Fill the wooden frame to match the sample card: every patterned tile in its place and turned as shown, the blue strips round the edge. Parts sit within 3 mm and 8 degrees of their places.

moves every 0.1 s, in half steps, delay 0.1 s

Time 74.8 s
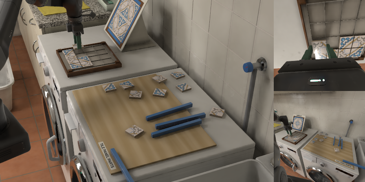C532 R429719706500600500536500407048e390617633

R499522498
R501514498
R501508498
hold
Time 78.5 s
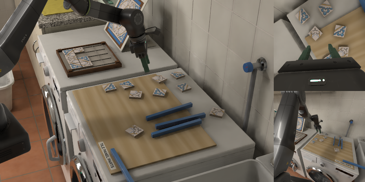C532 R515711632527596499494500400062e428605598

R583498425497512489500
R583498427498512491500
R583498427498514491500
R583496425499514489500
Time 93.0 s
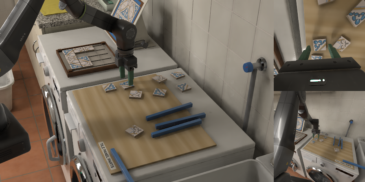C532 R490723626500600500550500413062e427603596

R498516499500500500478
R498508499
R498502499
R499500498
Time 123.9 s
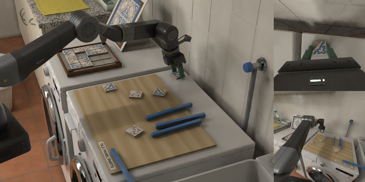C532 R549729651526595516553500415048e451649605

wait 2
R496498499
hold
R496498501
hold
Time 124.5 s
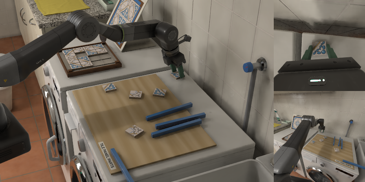C532 R549729651526595516553500415048e451649605

hold
R499490498
R496478499
R492460500501496498500
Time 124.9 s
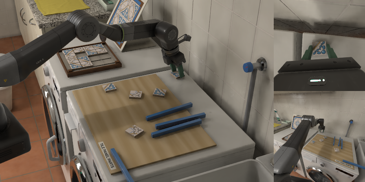C532 R548728651526595516553500415048e451648605

R484448504501492498500
R465442512500486500500
R446448519499478502500
R430458523500470500500
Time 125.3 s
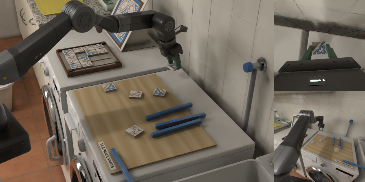C532 R543717653525595519560500420048e448639604

R423470527500466500500
R421480528500464500500
R421486528500464500500
R419490528499464502500
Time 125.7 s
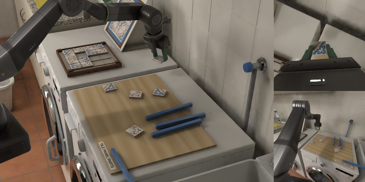C532 R526712659520595525579500438048e439623604

R419494528499464502500
R419496528500464500500
R417498527500466500500
R417498527500466500500
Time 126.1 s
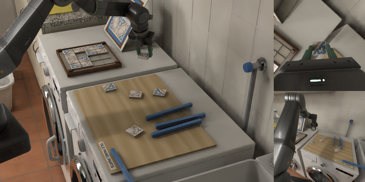C532 R508711665512595529592500462048e431614605

R419498528500464500500
R419500526499464502500
R419500526499464502500
R419504526500464500500
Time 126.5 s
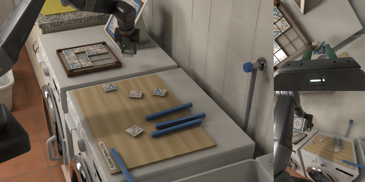C532 R490711672504595531599500488048e423608607

R419506526500464500500
R424510523500466500500
R434514520500466500500
R447516516500466500500
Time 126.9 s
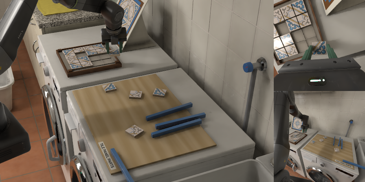C532 R473713677496595530599500516048e417605610

R462518509501470502500
R478516504501480502500
R492512500500488500500
R496506499
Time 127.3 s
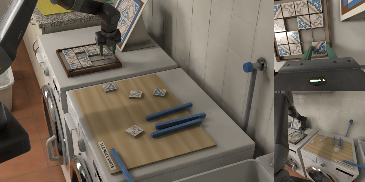C532 R466717679489595529594500534048e415607612

hold
hold
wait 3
R503498497
hold
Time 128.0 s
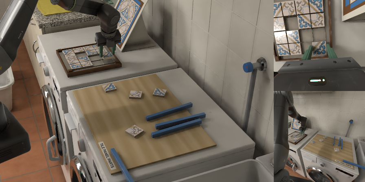C532 R466718680489595529593500536048e415607613

hold
hold
R498506499
R498514499
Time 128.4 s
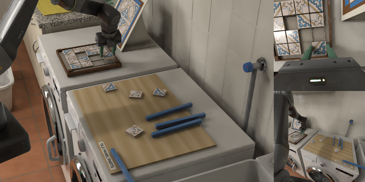C532 R467718679489595529593500536048e415608613

R498520499
R499522498
R499518498
R499512498
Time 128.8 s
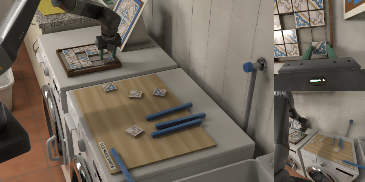C532 R466723680489595529593500536048e416610614

R499506498
hold
hold
R501498498500500500514
hold
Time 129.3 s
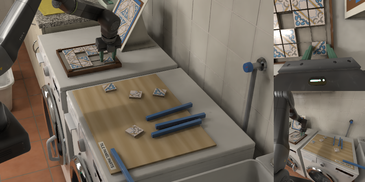C532 R466724680489595529593500536048e417611615

hold
hold
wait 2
R499486498
R499470496
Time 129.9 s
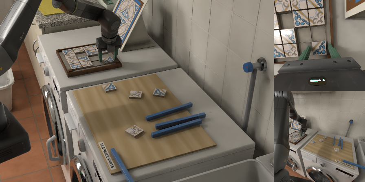C532 R466724680489595529593500536062e417611615

R506456481500502500500
R516450461496504499500
R530456436494510498500
R538468415492514498500
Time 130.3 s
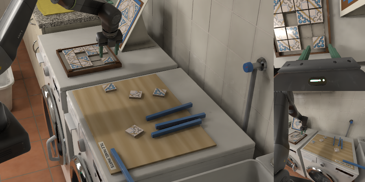C532 R469715674490596527594500533062e416605610

R543480406490516497500
R541488406489518497500
R541494404489518497500
R543496404488516498500
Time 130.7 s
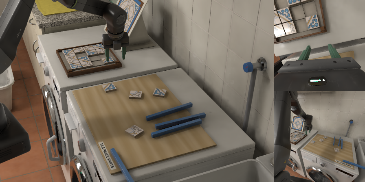C532 R479711654496598521598500521062e418599601

R543498404488516498500
R541500404490516499500
R539502403490516499500
R541504406488518498500
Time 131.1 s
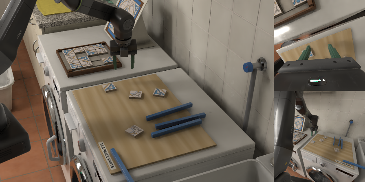C532 R489711632498599514600500508062e422597593

R540508408488518498500
R537514411488516498500
R531520426489516501500
R523524444489516501500
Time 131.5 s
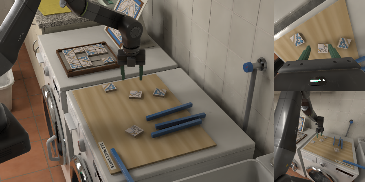C532 R497714612500600505600500495062e427597586

R514522467492512500500
R505516485494508498500
R499508496
hold
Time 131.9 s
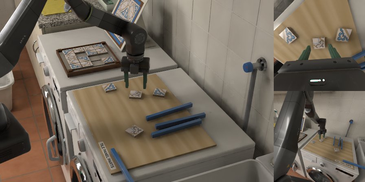C532 R500718606500600500599500487062e432600585

hold
R498498499
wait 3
R496498501
hold
hold
